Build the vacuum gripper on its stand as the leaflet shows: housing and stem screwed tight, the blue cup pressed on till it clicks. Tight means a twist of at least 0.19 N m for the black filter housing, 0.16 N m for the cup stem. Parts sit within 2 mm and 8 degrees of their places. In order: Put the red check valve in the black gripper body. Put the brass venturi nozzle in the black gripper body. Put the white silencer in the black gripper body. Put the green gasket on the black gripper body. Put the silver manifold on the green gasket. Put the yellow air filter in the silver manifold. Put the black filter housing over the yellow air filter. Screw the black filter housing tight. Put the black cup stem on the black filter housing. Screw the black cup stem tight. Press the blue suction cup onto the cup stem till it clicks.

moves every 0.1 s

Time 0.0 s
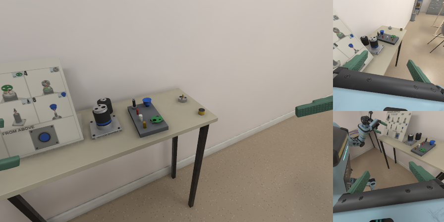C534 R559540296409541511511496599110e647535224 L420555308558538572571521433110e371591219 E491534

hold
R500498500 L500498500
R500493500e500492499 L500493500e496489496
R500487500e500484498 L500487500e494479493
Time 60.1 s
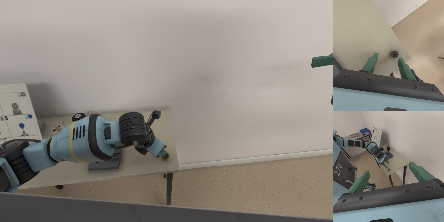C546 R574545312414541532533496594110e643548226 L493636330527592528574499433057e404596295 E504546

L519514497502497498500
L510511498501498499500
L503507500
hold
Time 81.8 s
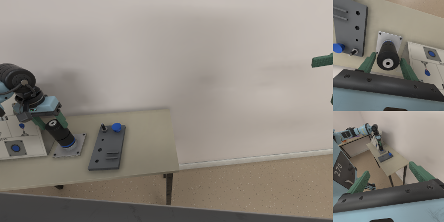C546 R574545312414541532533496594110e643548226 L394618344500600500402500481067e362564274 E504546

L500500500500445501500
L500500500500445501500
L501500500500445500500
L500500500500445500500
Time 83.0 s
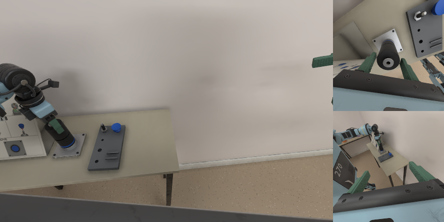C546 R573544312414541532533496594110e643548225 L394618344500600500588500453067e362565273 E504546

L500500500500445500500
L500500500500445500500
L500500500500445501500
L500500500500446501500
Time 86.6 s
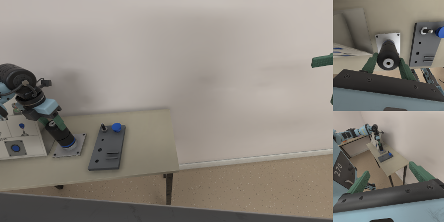C546 R574545312414541532533496594110e643548226 L394618344500600500595500468057e363567273 E504546

L500500498499555500500
L500500499499555500500
L500500499499555500500
L499500499499555500500
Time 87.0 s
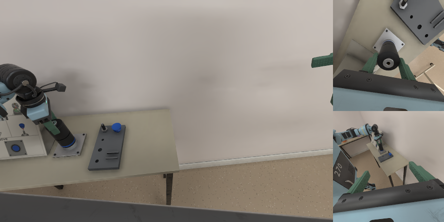C546 R574545312414541532533496594110e643548226 L395618344500600501542500409057e363566273 E504546

L499500499499555500500e499495500
L499500499499555500500
L499500499499555500500
L499500499499555500500
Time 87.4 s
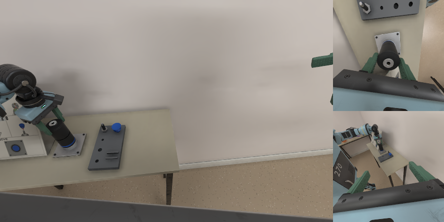C546 R574545313414541532533496594110e643548226 L394618344500600500462501407057e362565273 E504546

L499500499499555500500
L499500499499555500500
L499500499499555500500
L500500499500555500500
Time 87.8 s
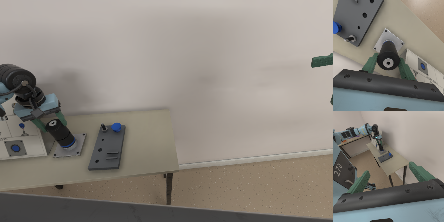C546 R574545313414541532533496594110e643548226 L394618344501600500407501464057e362564273 E504546

L500500499500555500500
L500500499500543500500
L500500499500521500500
hold
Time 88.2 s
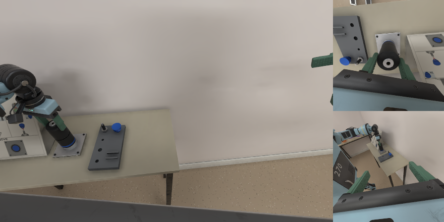C546 R574545312414541532533496594110e643548226 L394618344500600500403500522057e362564273 E504546

hold
L500500499500500500515
L500500499500500500510
hold
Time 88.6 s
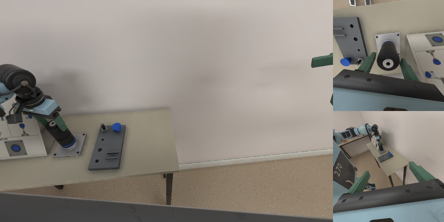C546 R574545312414541532533496594110e643548226 L394618344500600500403500523069e362564273 E504546

hold
L500500501500496500500
L500500501500477500500
L500500500500457500500
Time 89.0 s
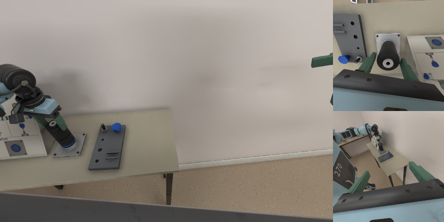C546 R574545313414541532533496594110e643548226 L394618344500600500400500509067e362564273 E504546

L500500500500447500500
L500500500500445500500
L500500500500445500500e500498501
L500500500500445500500
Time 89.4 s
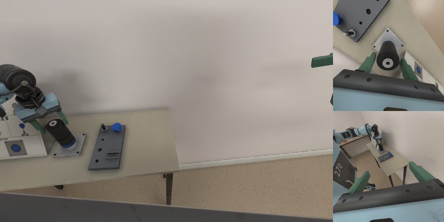C546 R571542318414541531533496594110e641546232 L391616348500600500425500434067e360562277 E504546

L500499501500445500500
L500500500499445500500
L500500500500445500500
L500500500500445501500
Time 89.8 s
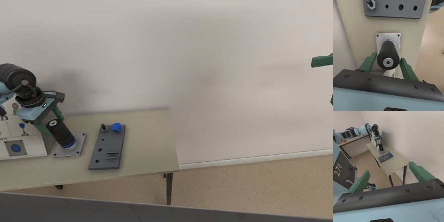C546 R571542318414541531533496594110e641546232 L392616348500600500497500400067e360562277 E504546

L500500500500445501500
L500500500500445500500
L500500500500445500500
L500500500500445500500
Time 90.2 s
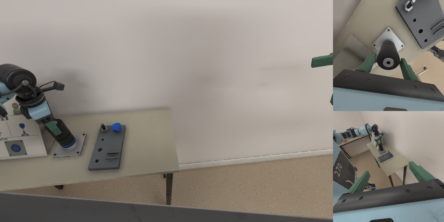C546 R574545313414541532533496594110e643548226 L394618344500600500570500429067e363566274 E504546

L500500500500445500500
L500501500500446500500
L500500500500446501500
L500500500500445501500
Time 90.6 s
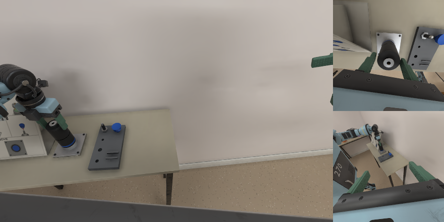C546 R571542318414541531533496594110e641546232 L391616348500600500600500502067e361565277 E504546

L500500500500445500500e499499500
L500500500500445500500
L500500500500445500500
L500500500500445500500
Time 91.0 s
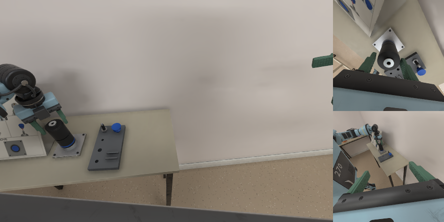C546 R573544312414541532533496594110e643548225 L394618344500600500567500574067e363567273 E504546

L500500499500445501500
L500500500500445501500
L501500500500445500500
L500500500500445500500
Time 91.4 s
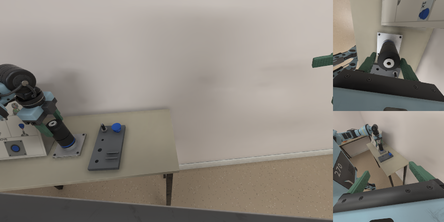C546 R574544312414541532533496594110e643548225 L394618344500600500492500600067e363568273 E504546

L500500500500446500500
L500500500500449500500
L500500500500468500500
L500500500500488500500
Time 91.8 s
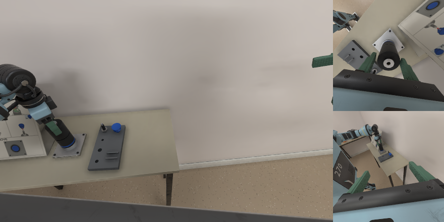C546 R574544312414541532533496594110e643548225 L394618344500600500431500573067e364570273 E504546

hold
L500500500
L500500500500501500460
L500500500500500500460
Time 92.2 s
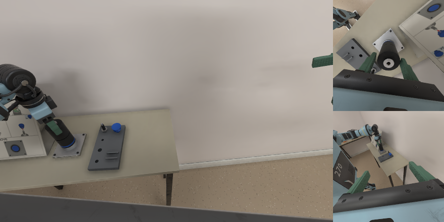C546 R573544312414541532533496594110e643548225 L394618344500600500430500571060e364570273 E504546

L500500500500500500460
L500500500500500500490
L500500500500504500490
L500500500500523500490
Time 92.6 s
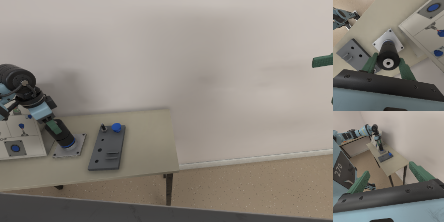C546 R574544312414541532533496594110e643548225 L394618344500600500431500573057e364570273 E504546

L500500500500543500500
L500500499500553500500
L501500499500555500500
L501500499499555500500
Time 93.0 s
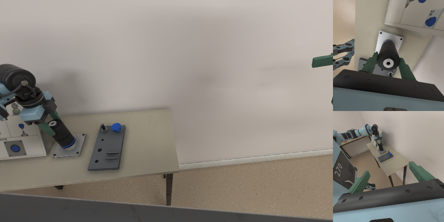C546 R573544312414541532533496594110e643548225 L394618344500600500496500600057e363569273 E504546

L501500499499555500500e499494501
L501500499499555500500
L500500499499555500500
L500500499499555500500
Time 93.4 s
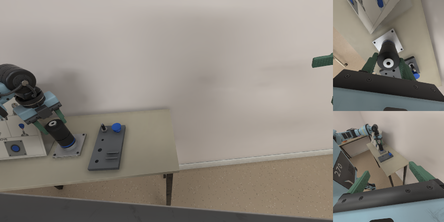C546 R574544312414541532533496594110e643548225 L394618344500600500570500572057e363567273 E504546

L500500499499555500500
L500500498499555500500
L500500498499555500500
L500500498499555500500
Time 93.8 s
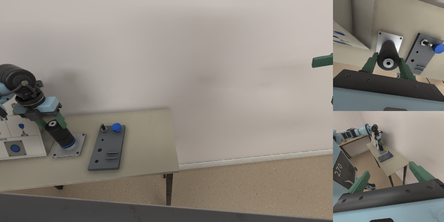C546 R574545312414541532533496594110e643548225 L394618344500600500600500498057e363566273 E504546

L500500498499555500500
L500500498499555500500
L500500498499555500500
L499500498499555500500
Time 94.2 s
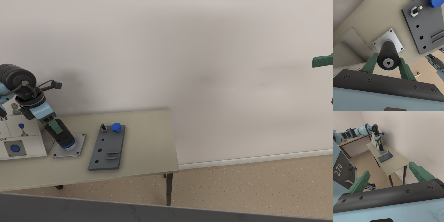C546 R573544312414541532533496594110e643548225 L394618344500600500567500426057e363566273 E504546

L499500499500555500500
L499500499500555500500
L499500499500555500500
L499500499500555500500
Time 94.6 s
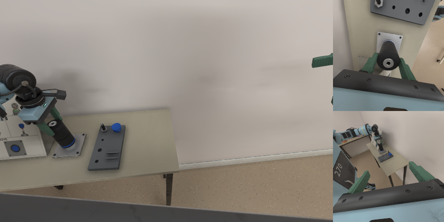C546 R573544312414541532533496594110e643548225 L394618344500600500492500400057e363565273 E504546

L499500499500554500500
L499500499500554500500
L499500499500555500500e499495500
L499500499500555500500
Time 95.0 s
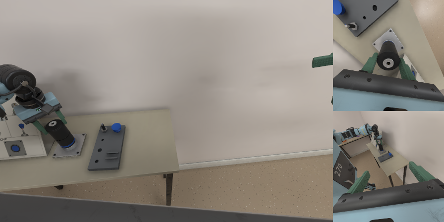C546 R573544312414541532533496594110e643548225 L394618344500600500422500437057e362564273 E504546

L499500499500555500500
L499500500500555500500
L499500500500551500500
L500500500500532500500
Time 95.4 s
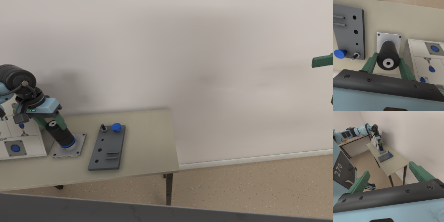C546 R574545312414541532533496594110e643548226 L394619344500600500401500512057e362564273 E504546

L500500500500512500500
hold
hold
L500500500500500500514
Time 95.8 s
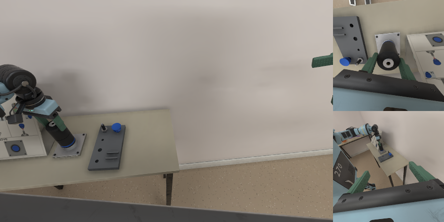C546 R574545312414541532533496594110e643548226 L394619344500600500403500522057e362563273 E504546

L500500500500500500510
hold
hold
L500500500500496500500
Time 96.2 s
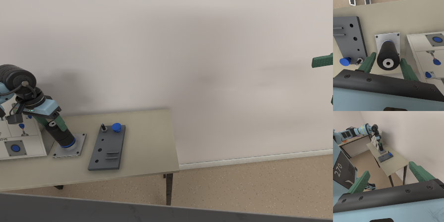C546 R574545312414541532533496594110e643548226 L394619344500600500403500522067e362563273 E504546

L500500500500477500500
L500500500500457500500
L500500500500448500500
L500500500500446500500
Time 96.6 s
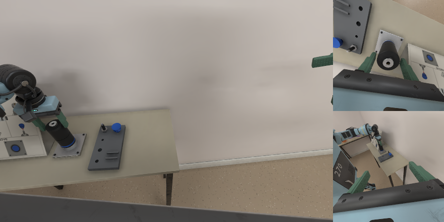C546 R574545312414541532533496594110e643548226 L394618344500600500404500470067e362564273 E504546

L500501500500445500500
L500500500500445500500
L500500500500445500500
L500500500500445500500e500498500
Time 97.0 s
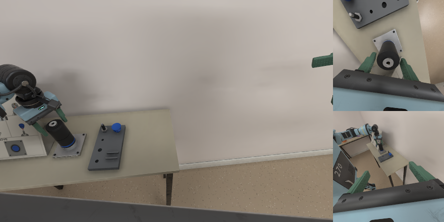C546 R574545312414541532533496594110e643548226 L394618344500600500456500410067e363565273 E504546

L500500500500445500500
L499500500500445500500
L500501499500445500500
L500500500500445500500
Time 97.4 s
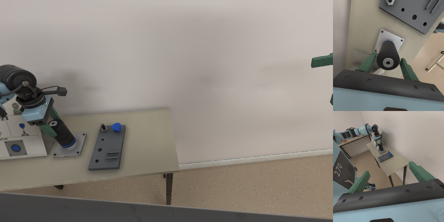C546 R571542318414541531533496594110e641546232 L391616348500600500536500407067e360563277 E504546

L500499500500446500500
L500500500500446500500
L500500500500445501500
L500500500500445501500
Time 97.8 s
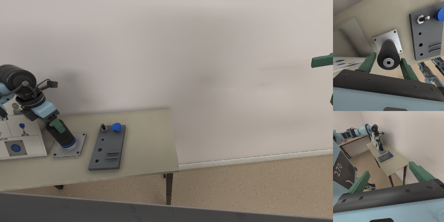C546 R571542318414541531533496594110e641546232 L391616348500600500593500462067e361564277 E504546

L500500500500445500500
L500500500500445500500
L500500500500445500500
L500501500500446500500
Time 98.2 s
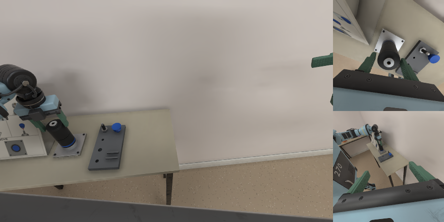C546 R571542318414541531533496594110e641546232 L391616348500600500591500542067e361565277 E504546

L500500500500446500500
L500500500500445500500e500499501
L501500500500445500500
L500500500500445500500
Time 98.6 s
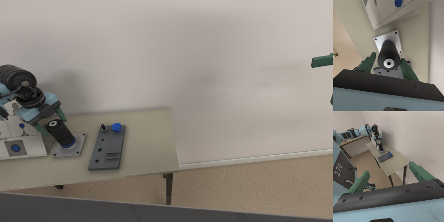C546 R574545312414541532533496594110e643548226 L394619344500600500533500594067e363568273 E504546

L500500500500445500500
L500500500499445500500
L500500500499445500500
L500500500500449501500
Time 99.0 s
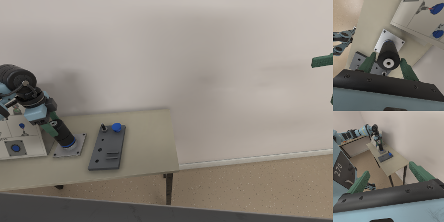C546 R574545312414541532533496594110e643548226 L394619344501600500453501589067e364569273 E504546

L500500500500468501500
hold
L500500500500498500500
hold
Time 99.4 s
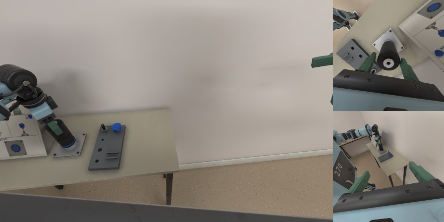C546 R574545312414541532533496594110e643548226 L394619344500600500430500572067e364570273 E504546

hold
L500500500500501500460
L500500500500501500460
L500500500500500500460
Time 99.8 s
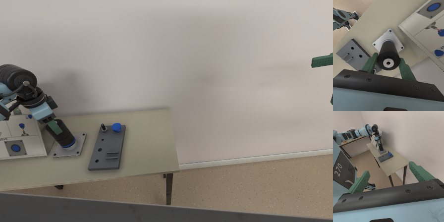C546 R574545312414541532533496594110e643548226 L394619344500600500431500572057e364570273 E504546

L500500499500500500490
L500500499500504500490
L500500499500523500490
L500500499500543500500
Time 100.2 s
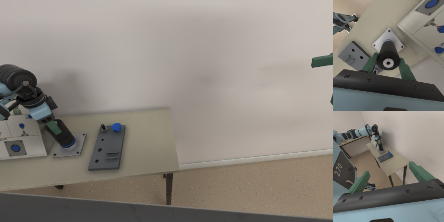C546 R574545312414541532533496594110e643548226 L394619344500600500441500581057e364569273 E504546

L500500499500553499500
L500500499500555499500
L500500499499556500500
L500500499499556500500
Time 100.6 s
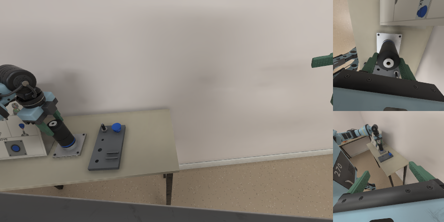C546 R574545312414541532533496594110e643548226 L394619344500600500516500599057e363569273 E504546

L500500499499555500500
L500500499499555500500
L500500499499556500500
L500500499499556500500
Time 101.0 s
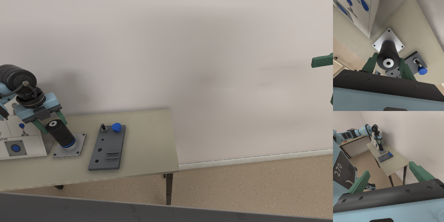C546 R574545312414541532533496594110e643548226 L394619344500600500583500555057e363568273 E504546

L500500499499555500500
L500500499500555500500e499494500
L500500499500555500500
L500500499499553500500
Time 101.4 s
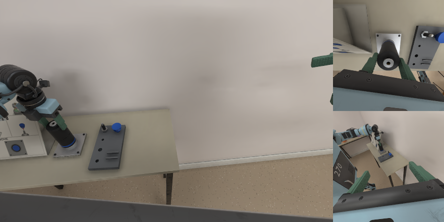C546 R571542318414541531533496594110e641546232 L392617348500600500598500478057e361564277 E504546

L500500499499544500500
L500500499500533500500
L500500499500523500500
L499500499500515500500
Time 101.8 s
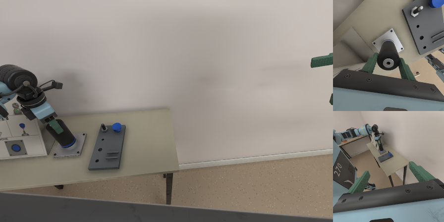C546 R571542318414541531533496594110e641546232 L392617348500600500573500432057e361563277 E504546

L499500499500512500500
L499500499500512500500
L500500499500511500500
L500500499500511500500
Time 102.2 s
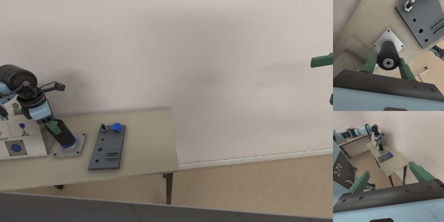C546 R571542318414541531533496594110e641546232 L392617348500600500560500420057e361563277 E504546

L499500499500512500500
L499500499500512500500
L499500499500511500500
L499500499500511500500
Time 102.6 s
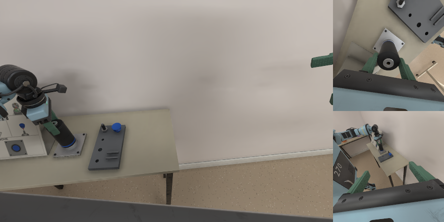C546 R571542318414541531533496594110e641546232 L392617348500600500545500411057e361563277 E504546

L499500499500511500500
L499500499500511500500
L499500499500512500500
L499500499499511500500
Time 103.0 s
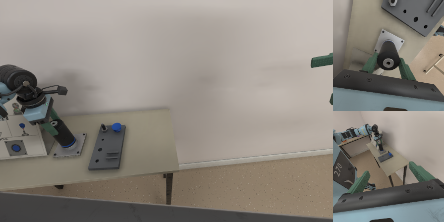C546 R571542318414541531533496594110e641546232 L392617348500600500529500404057e361563277 E504546

L499500499499509500500
L499500499500506500500
L499500499500504500500
L499500499499504500500
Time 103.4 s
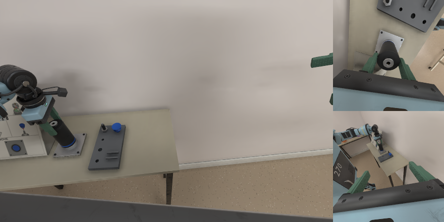C546 R571542318414541531533496594110e641546232 L392617348501600500520500402057e361563277 E504546

L499500499499505500500
L500500499500504501500
hold
hold
